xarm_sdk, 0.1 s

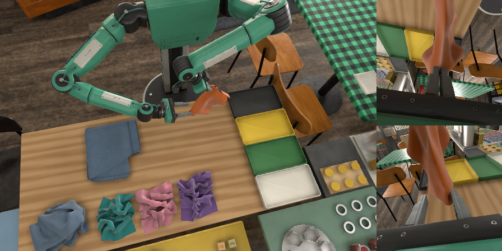R 477 -64 187, 1 97 -25, 100 -1 0, 44. L 476 27 340, 1 55 -84, -100 1 0, 4. Base. Camera 1034 -239 1293, -39 13 -91, 25 97 3
right.set_servo_cartesian([477.0, -63.7, 187.0, 179.5, -75.3, 90.2])
right.set_gripper_position(343)
left.set_servo_cartesian([476.1, 26.9, 339.9, -180.0, 33.0, -90.6])
left.set_gripper_position(28)
base.move(0.0, 0.0, 0.0)

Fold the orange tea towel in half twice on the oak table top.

right.set_servo_cartesian([477.0, -63.7, 187.0, 179.2, -75.3, 90.4])
left.set_servo_cartesian([476.1, 26.8, 340.0, -180.0, 33.1, -90.6])
left.set_gripper_position(30)
base.move(-0.1, 0.0, 0.0)
